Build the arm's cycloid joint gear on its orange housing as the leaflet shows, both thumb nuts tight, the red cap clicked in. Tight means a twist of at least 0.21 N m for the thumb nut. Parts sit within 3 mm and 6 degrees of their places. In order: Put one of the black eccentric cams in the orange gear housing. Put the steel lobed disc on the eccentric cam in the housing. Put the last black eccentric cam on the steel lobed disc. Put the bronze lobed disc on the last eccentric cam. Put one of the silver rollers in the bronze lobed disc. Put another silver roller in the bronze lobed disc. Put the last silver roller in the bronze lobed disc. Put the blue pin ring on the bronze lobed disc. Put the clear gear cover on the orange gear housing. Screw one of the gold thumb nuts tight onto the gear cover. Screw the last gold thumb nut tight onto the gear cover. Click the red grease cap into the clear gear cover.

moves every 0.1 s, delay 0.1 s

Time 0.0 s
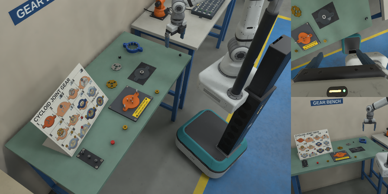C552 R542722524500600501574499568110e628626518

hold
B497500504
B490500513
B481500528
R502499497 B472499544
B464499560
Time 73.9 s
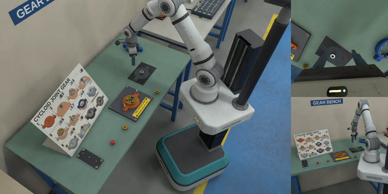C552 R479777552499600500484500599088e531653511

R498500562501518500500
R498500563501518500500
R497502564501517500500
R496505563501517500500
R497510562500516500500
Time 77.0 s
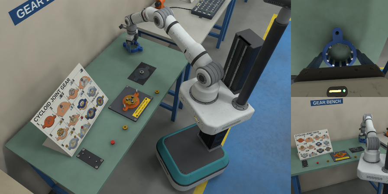C552 R476795605500600501535499594104e527691542

R500472500
R500485500
hold
R500499500
hold
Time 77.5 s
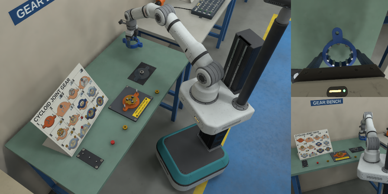C552 R476789605500600501535499594104e528687541

R500490495500498500500
R500476488500494500500
R500467472500490500500
R500470454500486500500
R499480441500483500500
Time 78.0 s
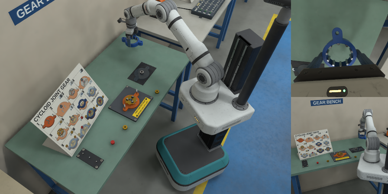C552 R476779594499600502522499598104e529674533

R500488437500482500500
R501493437499481500500
R501496438499480500500
R501497438499480500500
R503498437500480500500
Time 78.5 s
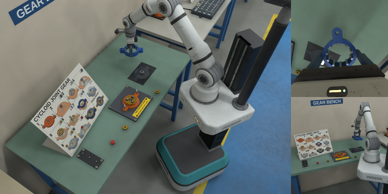C552 R477776565499600501491499600104e531659519

R503498437500479500500
R503498437500478499500
R501498437499479499500
R500499438499479500500
R501499439499479500500
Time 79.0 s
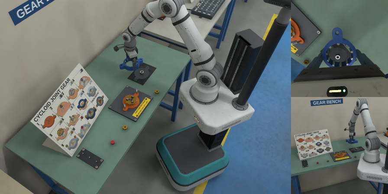C552 R478776532499600501454499589104e532648502

R502498440500479500500
R502498440500480500500
R501498439499481500500
R499499438499482500500
R498501438500483500500
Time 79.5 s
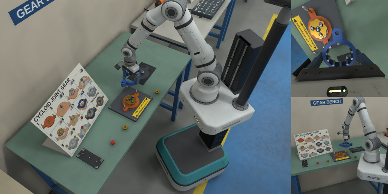C552 R480776497498600500423499564104e533641482

R499504443500485500500
R499507452499488500500
R499509467499492500500
R500510484
R500508496500499500500
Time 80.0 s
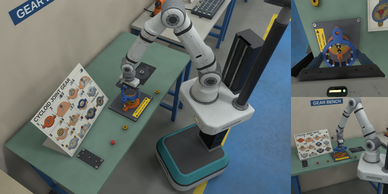C552 R480779476498600500412499548104e531642473

hold
hold
hold
hold
R500500499
R500501498
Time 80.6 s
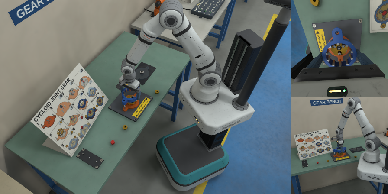C552 R479781476498600500412499548104e529643472

R500502498
R500502499
R500502500
R500503500
R500505501
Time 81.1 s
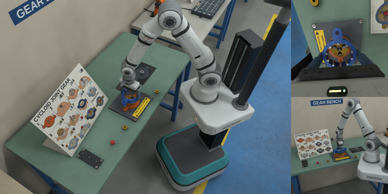C552 R479783475498600500412499548104e527644472

R500509500
R500511500
R500510500
R500508501
R500505501
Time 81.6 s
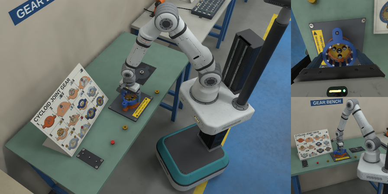C552 R479788475499600500412499548104e524647472

R500503500
R499502500
R500503500
R500503500
R500503500
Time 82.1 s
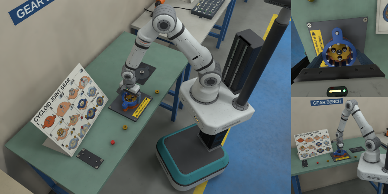C552 R479791475499600500412499548104e521648473

R500502500
R500503500
R500504500
R500505500
R500504500
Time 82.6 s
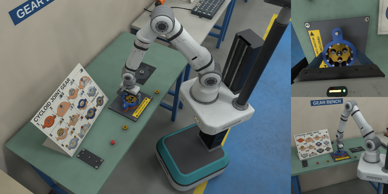C552 R479794475499600500412499548104e519651473

R500502500
hold
hold
R500502500500500500514
hold
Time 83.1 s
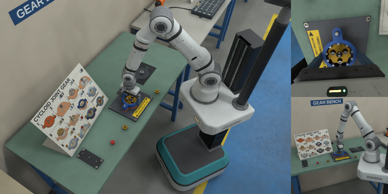C552 R479794475499600500412499548104e519651473

hold
hold
R501487500
R501466500
R502453506
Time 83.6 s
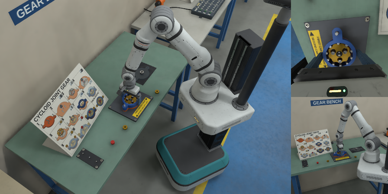C552 R479789475499600500412499548110e523647472

R505454516500501500500
R508467530500504500500
R511483545500508500500
R514495555500510499460
R514499559500511499460
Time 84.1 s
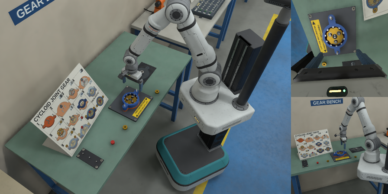C552 R484774493498600500417499556110e536639480

R515501559500512500460
R515501558500513500460
R515501558501513500460
R514503559501512500460
R513512555501511500460
